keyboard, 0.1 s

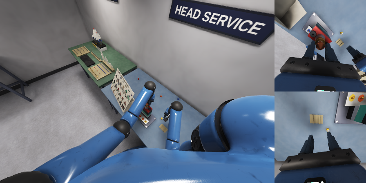R 270 791 291, 0 100 0, -80 0 59, 46. L 88 697 393, 1 100 0, 96 -1 -28, 36. Base. Camera 1745, 0 80 60, 100 0 0

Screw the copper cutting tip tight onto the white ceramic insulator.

L> q6 z6
